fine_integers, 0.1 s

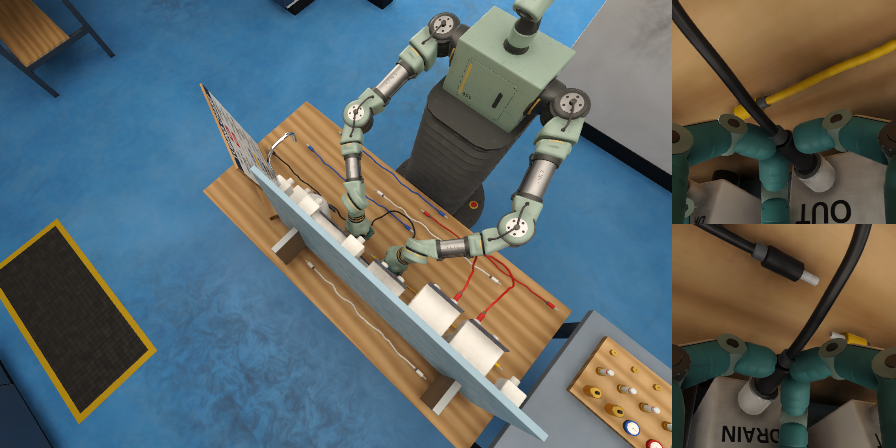R 636 -22 56, 18 26 -95, -1 96 26, 8, tips 0 -14 133, 9 7 132, -3 10 131. L 634 109 54, 21 -27 -94, 7 96 -26, 8, tips 0 14 133, 9 -8 131, -3 -9 131. Base. Camera 910 213 1301, -20 -26 -94, -70 71 -5
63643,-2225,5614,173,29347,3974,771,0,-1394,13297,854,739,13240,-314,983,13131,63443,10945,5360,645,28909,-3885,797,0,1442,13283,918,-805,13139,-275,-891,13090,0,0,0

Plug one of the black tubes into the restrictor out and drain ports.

63684,-2255,5627,163,29342,3974,0,0,-39,12447,-448,-311,12037,484,-267,12125,64168,10924,5545,663,28951,-3909,0,0,-151,12288,-532,370,11852,684,396,11886,-21,1,3
